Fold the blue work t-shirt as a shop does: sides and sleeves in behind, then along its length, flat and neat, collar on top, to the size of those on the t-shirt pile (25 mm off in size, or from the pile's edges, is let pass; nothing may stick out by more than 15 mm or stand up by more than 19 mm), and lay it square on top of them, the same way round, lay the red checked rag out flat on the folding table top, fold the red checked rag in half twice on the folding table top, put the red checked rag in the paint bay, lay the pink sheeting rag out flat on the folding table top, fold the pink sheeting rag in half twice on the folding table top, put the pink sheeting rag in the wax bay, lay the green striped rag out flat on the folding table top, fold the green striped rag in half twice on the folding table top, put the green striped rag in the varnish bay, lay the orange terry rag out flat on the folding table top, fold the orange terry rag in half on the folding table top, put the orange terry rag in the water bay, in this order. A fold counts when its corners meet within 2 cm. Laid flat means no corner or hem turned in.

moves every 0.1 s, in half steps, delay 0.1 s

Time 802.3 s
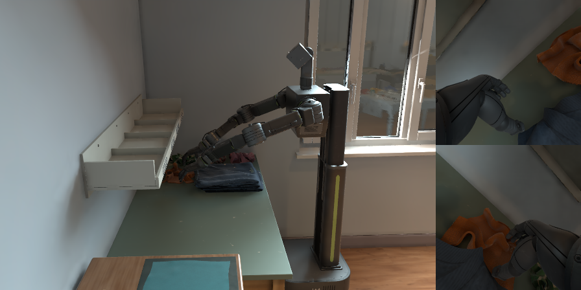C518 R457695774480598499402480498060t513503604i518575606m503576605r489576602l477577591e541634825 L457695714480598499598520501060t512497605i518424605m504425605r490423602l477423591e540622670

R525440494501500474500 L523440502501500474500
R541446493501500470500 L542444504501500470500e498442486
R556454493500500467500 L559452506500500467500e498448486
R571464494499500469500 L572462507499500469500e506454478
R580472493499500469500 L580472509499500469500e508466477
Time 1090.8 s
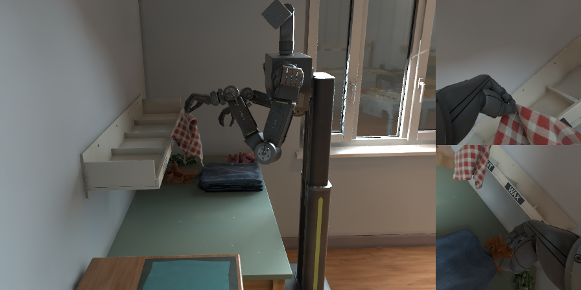C518 R510636758487599496405486470030t512518604i518561605m503561605r490561602l477563592e609614770 L465592660433574501574567500000t513468606i517456606m503458606r489461602l477460592e549631626

hold
hold
hold
hold
hold
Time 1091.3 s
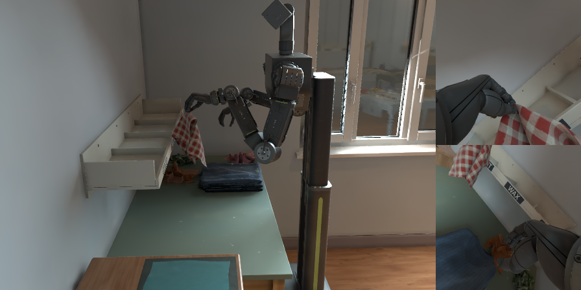C518 R510636759487599495405486470030t512518604i518561605m503561605r490561602l477563592e609614770 L465592662433574501574567500000t513468606i517456606m503458606r489461602l477460592e549631626

hold
hold
hold
hold
hold
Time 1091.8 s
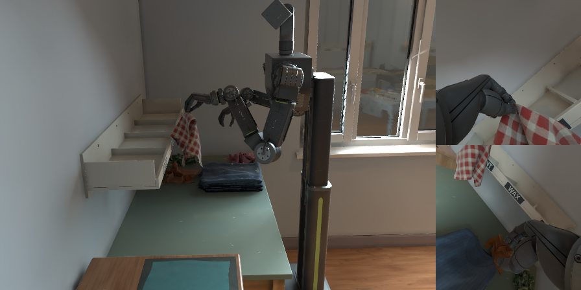C518 R510636759487599495405486470030t512518604i518561605m503561605r490561602l477563592e609614770 L465592661433574501574567500000t513468606i517456606m503458606r489461602l477460592e549631626

hold
hold
hold
hold
hold
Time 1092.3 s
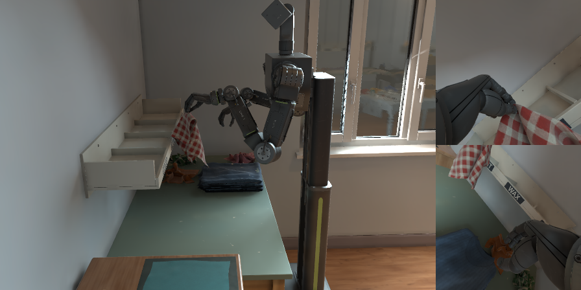C518 R510636759487599495405486470030t512518604i518561605m503561605r490561602l477563592e609614770 L465592661433574501574567500000t513468606i517456606m503458606r489461602l477460592e549631626

hold
hold
hold
hold
hold
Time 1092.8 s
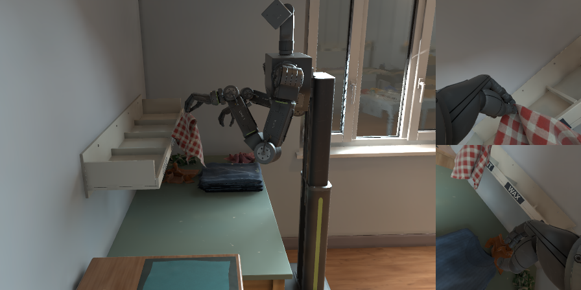C518 R510636759487599495405486470030t512518604i518561605m503561605r490561602l477563592e609614770 L465592661433574501574567500000t513468606i517456606m503458606r489461602l477460592e549631626

hold
hold
hold
hold
hold
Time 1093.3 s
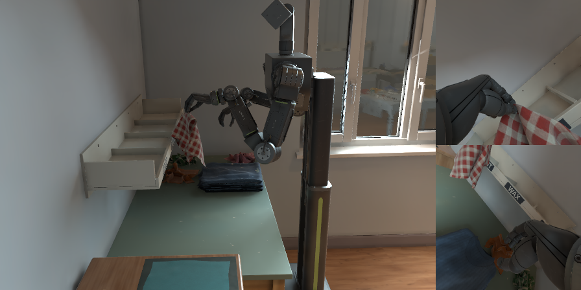C518 R510636759487599495405486470030t512518604i518561605m503561605r490561602l477563592e609614770 L465592661433574501574567500000t513468606i517456606m503458606r489461602l477460592e549631626

hold
hold
hold
hold
hold
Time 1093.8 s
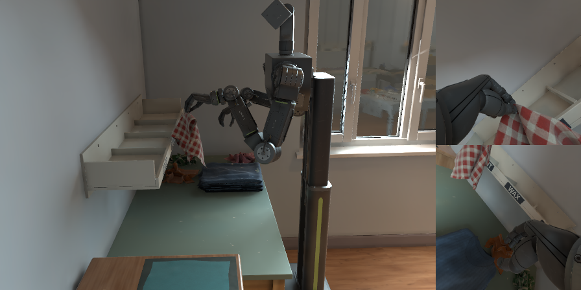C518 R510636759487599495405486470030t512518604i518561605m503561605r490561602l477563592e609614770 L465592661433574501574567500000t513468606i517456606m503458606r489461602l477460592e549631626

hold
hold
hold
hold
hold
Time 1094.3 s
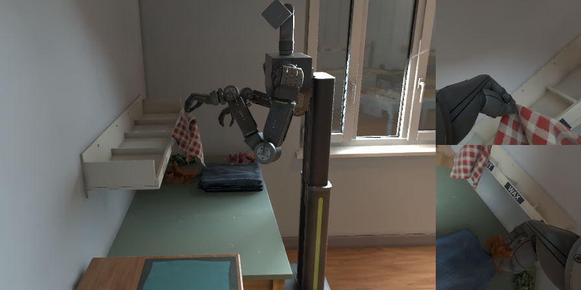C518 R510636759487599495405486470030t512518604i518561605m503561605r490561602l477563592e609614770 L465592661433574501574567500000t513468606i517456606m503458606r489461602l477460592e549631626

hold
hold
hold
hold
hold
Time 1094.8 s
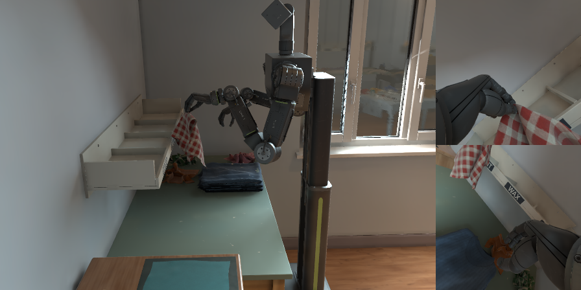C518 R510636759487599495405486470030t512518604i518561605m503561605r490561602l477563592e609614770 L465592661433574501574567500000t513468606i517456606m503458606r489461602l477460592e549631626

hold
hold
hold
hold
hold
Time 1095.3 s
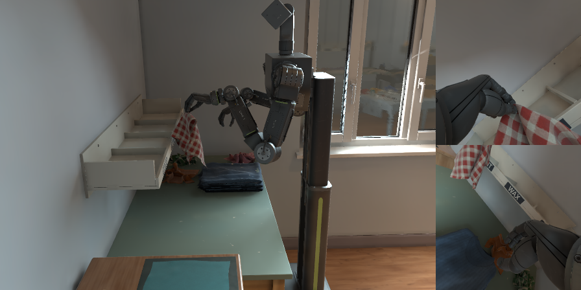C518 R510636759487599495405486470030t512518604i518561605m503561605r490561602l477563592e609614770 L465592661433574501574567500000t513468606i517456606m503458606r489461602l477460592e549631626

hold
hold
L501502498
L499508497
L497514496
L495520496
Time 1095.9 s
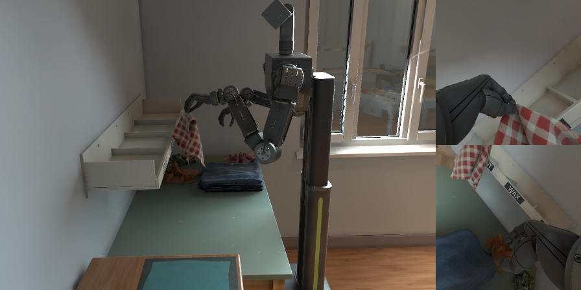C518 R510636759487599495405486470030t512518604i518561605m503561605r490561602l477563592e609614770 L465593661433574501574567500000t513468606i517456606m503458606r489461602l477460592e550631625

L491526496501500498500
L488532497499498497500
L484536497500498496500
L482536496
L481536498500500496500
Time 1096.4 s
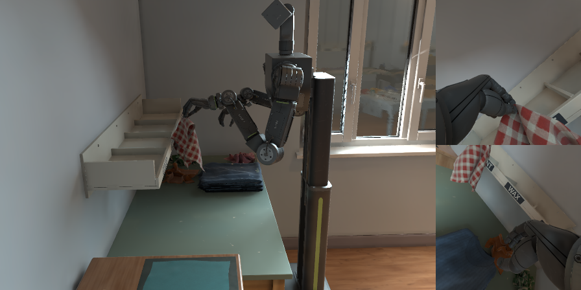C518 R510636759487599495405486470030t512518604i518561605m503561605r490561602l477563592e609614770 L462600661435576500576565500000t513468606i517456606m503458606r489461602l477460592e552631624

L481534498e493496477
L479534497500500496500e485492466
L478534496500500496500e482492467
L476532495501500494500
L474532494501500494500
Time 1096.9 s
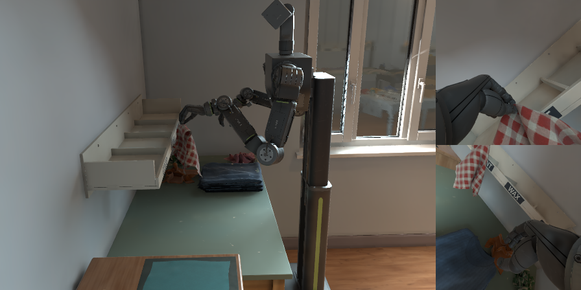C518 R510636759487599495405486470030t512518604i518561605m503561605r490561602l477563592e609614770 L458606661437578500578563500000t513468606i517456606m503458606r489461602l477460592e550630619

L471528495501500494500
L471524495499500493500
L469520496500500491500e472488489
L467518496e467486489
L464514496501500494500e465486490
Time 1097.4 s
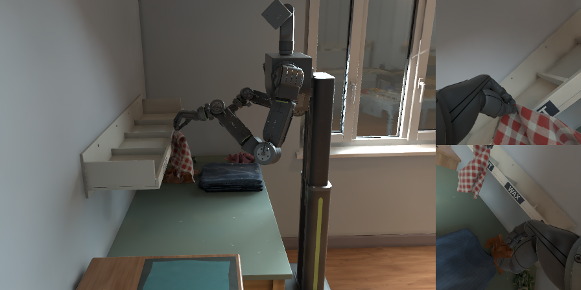C518 R510636759487599495405486470030t512518604i518561605m503561605r490561602l477563592e609614770 L451612660441581500581559500000t513468606i517456606m503458606r489461602l477460592e546629618

L462512496501500494500e461486489
L461508497501500494500e460484492
L461506497
L461504497500500496500
L461502497500500496500
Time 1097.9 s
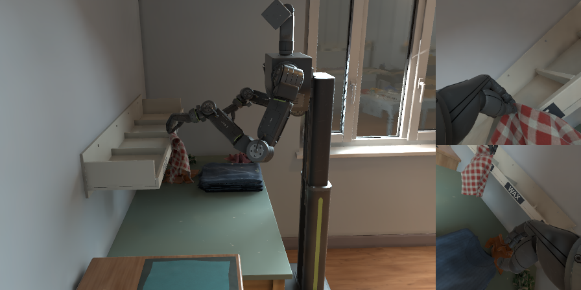C518 R510636759487599496405486470030t512518604i518561605m503561605r490561602l477563592e609614770 L442615660445583500583555500000t513468606i517455606m503458606r489461602l477460592e538626617

L461502499500500496500
L461502499
L461502499501500498500
L461500499502500496500e465478495
L461500499e458472485
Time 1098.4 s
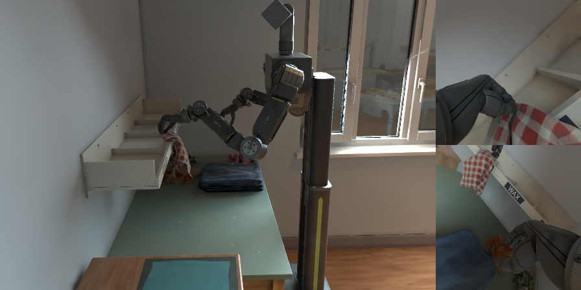C518 R510636759487599496405486470030t512518604i518561605m503561605r490561602l477563592e609614770 L434616660447585500585553500000t513468606i517455606m503458606r489461602l477460592e532623619

L459500498499500497500e458472487
L463500498e466478497
L468500498
L478500501
L485500500
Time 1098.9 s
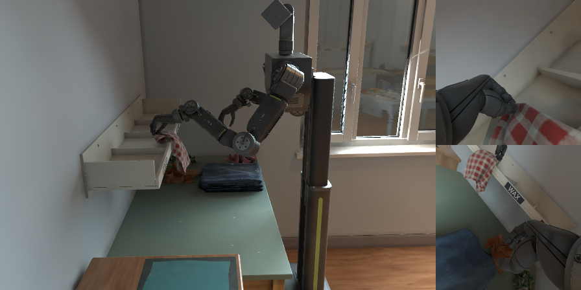C518 R510636759487599496405486470030t512518604i518561605m503561605r490561602l477563592e609614770 L426616660449586499586551500000t513468606i517455606m503458606r489461602l477460592e525618618

hold
hold
hold
hold
hold
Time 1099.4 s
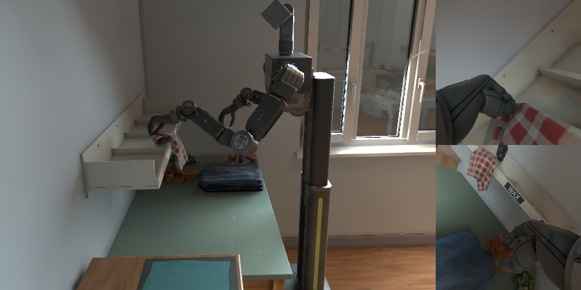C518 R510636759487599495405486470030t512518604i518561605m503561605r490561602l477563592e609614770 L425616660448586499586552500000t513468606i517455606m503458606r489461602l477460592e525618618

hold
hold
hold
L501498498501500498500
hold
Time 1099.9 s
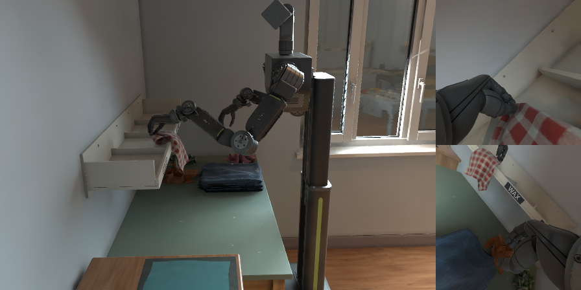C518 R510636759487599495405486470030t512518604i518561605m503561605r490561602l477563592e609614770 L425616660448586499586552500000t513468606i517455606m503458606r489461602l477460592e525618618

hold
hold
L504498497
hold
hold
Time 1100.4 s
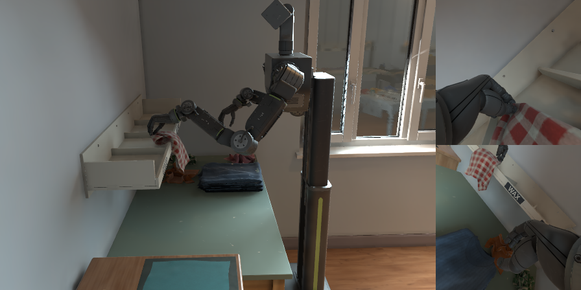C518 R510636759487599495405486470030t512518604i518561605m503561605r490561602l477563592e609614770 L425616660449586500586551500000t513468606i517455606m503458606r489461602l477460592e524618618

hold
hold
hold
hold
hold
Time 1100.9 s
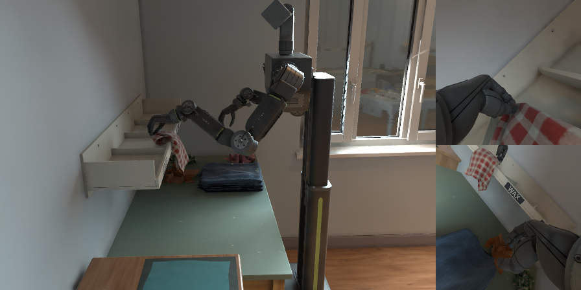C518 R510636759487599495405486470030t512518604i518561605m503561605r490561602l477563592e609614770 L425616660449586500586551500000t513468606i517455606m503458606r489461602l477460592e524618618

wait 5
L505494498501500503500
L512488499500500504500
L521478499499500506500
L529470500501500507500
L538462498500500509500
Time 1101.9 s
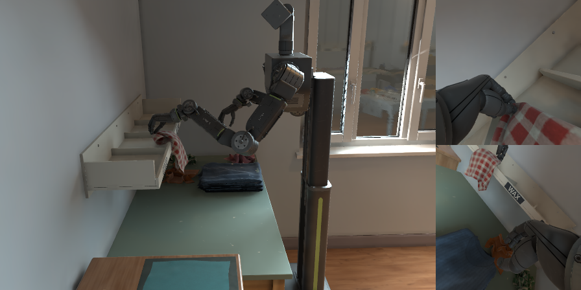C518 R510636759487599495405486470030t512518604i518561605m503561605r490561602l477563592e609614770 L426614660447585500585553500000t513468606i517455606m503458606r489461602l477460592e526619617

L546456497502500510500
L551454495499500511500
L555454495500500509500
L558456494500500509500
L560458495501500507500
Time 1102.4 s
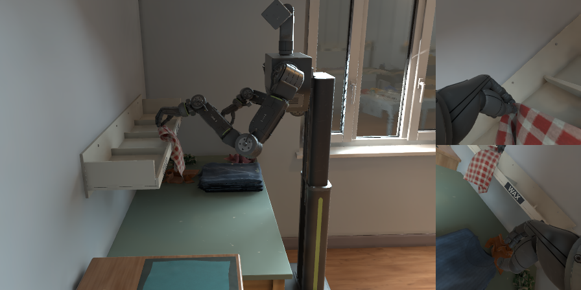C518 R510636759487599495405486470030t512518604i518561605m503561605r490561602l477563592e609614770 L436605660441581500581559500000t513468606i517455606m503458606r489461602l477460592e530621615

L562460494501500507500e521506483
L562462494501500507500
L563468492499500506500
L562472489499500506500
L564476486499500506500e536518495
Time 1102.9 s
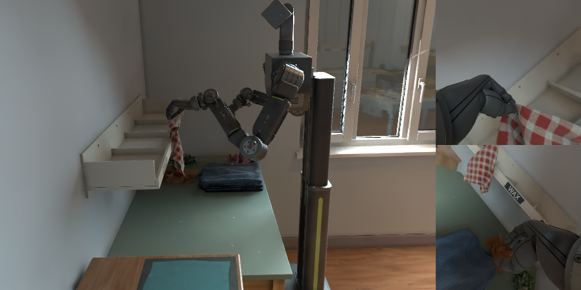C518 R510636759487599495405486470030t512518604i518561605m503561605r490561602l477563592e609614770 L448597659437578501578563501000t513468606i517455606m503458606r489461602l477460592e535623612

L564478481499500506500e547524504
L561484478500500504500e555528515
L553488476500500504500e557528520
L541494479e548524520
L530496483e536518517
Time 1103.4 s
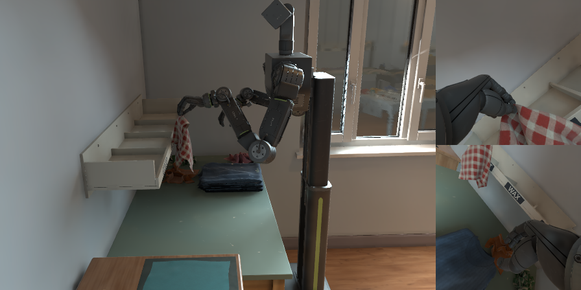C518 R510636759487599495405486470030t512518604i518561605m503561605r490561602l477563592e609614770 L460593655434575501575566500000t513468606i517455606m503458606r489461602l477460592e545628614

Le521510512
hold
L504498497
hold
hold
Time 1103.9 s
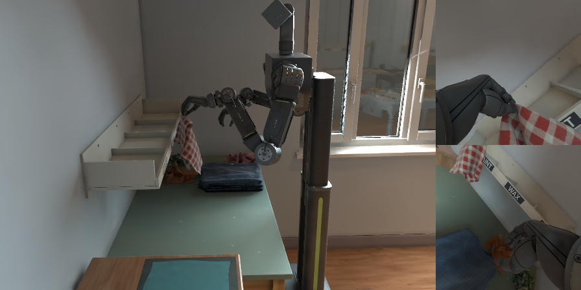C518 R510636759487599496405486470030t512518604i518561605m503561605r490561602l477563592e609614770 L462593654434575501575566500000t513468606i517455606m503458606r489461602l477460592e548629616

hold
hold
B499502500
B496510500
B491522501
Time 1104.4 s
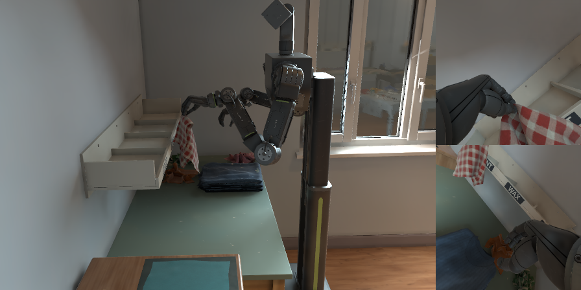C518 R511636758487599495405486470030t512518604i518561605m503561605r490561602l477563592e609614768 L463593653434575500575566500000t513468606i517455606m503458606r489461602l477460592e548629614

B485534501
B480544501
B477552501
B475557502
B474559502
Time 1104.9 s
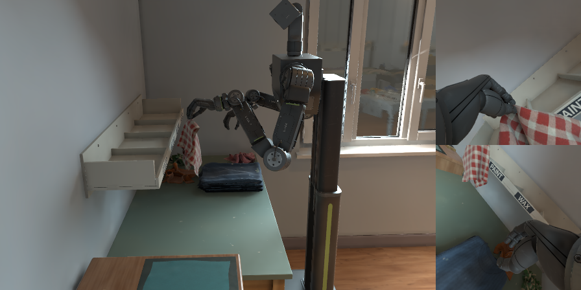C518 R520636736487599496406486470030t512518604i518561605m503561605r490561602l477563592e620614744 L472593630434575500575566501000t513468606i517455606m503458606r489461602l477460592e559629590

B475558501
B476555501
B479549501
L502498501499500502500 B482541501
B487531501
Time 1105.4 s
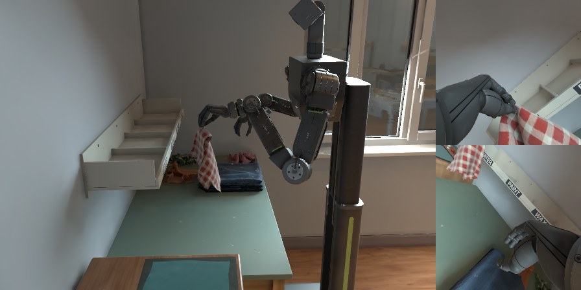C518 R532636706487599496406486470030t512518604i518561605m503561605r490561602l477563592e631614717 L485593601434575500575566501000t513468606i517455606m503458606r489461602l477460592e571629563

L498500508 B492519501
hold
hold
hold
hold
